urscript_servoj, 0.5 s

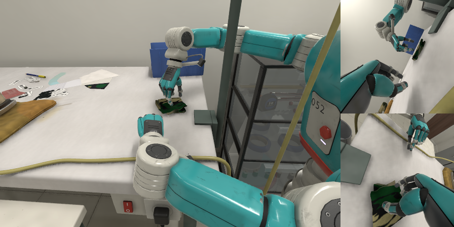R joints 108 38 -90 79 101 -75 -14, 430 -111 820, -18 -20 -96, 54 80 -27, 22, tips 10 9 82, 10 53 83, 4 28 49, -6 26 44, -14 25 40. L joints 72 31 -54 64 134 -54 -89, 475 36 811, 31 -64 -70, 0 74 -67, 3, tips 10 -22 82, 10 -40 83, 4 -29 49, -6 -27 44, -14 -26 39. Torso joints 184. Camera 398 357 1058, 9 -85 -52, -100 -9 -3
servoj([1.8773, 0.6613, -1.5702, 1.3836, 1.7666, -1.3012, -0.2413]) # right
rq_move(167) # right
set_thumb([0.010, 0.009, 0.082]) # right
set_index([0.010, 0.053, 0.083]) # right
set_middle([0.004, 0.028, 0.049]) # right
set_ring([-0.006, 0.026, 0.044]) # right
set_little([-0.014, 0.025, 0.040]) # right
servoj([1.2505, 0.5472, -0.9364, 1.1191, 2.3300, -0.9446, -1.5590]) # left
rq_move(244) # left
set_thumb([0.010, -0.022, 0.082]) # left
set_index([0.010, -0.040, 0.083]) # left
set_middle([0.004, -0.029, 0.049]) # left
set_ring([-0.006, -0.027, 0.044]) # left
set_little([-0.014, -0.026, 0.039]) # left
set_torso([0.184])

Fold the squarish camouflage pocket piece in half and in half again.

servoj([1.8942, 0.5544, -1.6443, 1.3451, 1.6587, -1.3382, 0.0865]) # right
set_thumb([0.010, 0.008, 0.082]) # right
set_index([0.010, 0.052, 0.083]) # right
set_middle([0.004, 0.028, 0.048]) # right
set_little([-0.013, -0.025, 0.039]) # left
